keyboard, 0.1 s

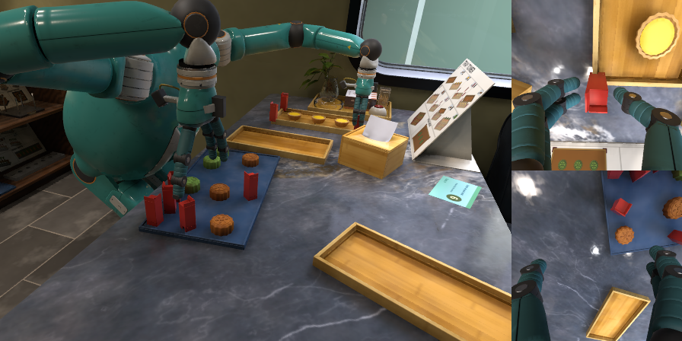R -84 285 551, 0 100 0, 33 0 94, 126, tips 0 -75 146, 12 74 147, -12 74 147. L 383 406 1214, 1 100 -1, 35 1 93, 42, tips 0 30 145, 12 -29 146, -12 -29 147. Base. Camera 472, 2 46 89, 100 -4 0

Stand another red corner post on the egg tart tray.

L> r13 s1
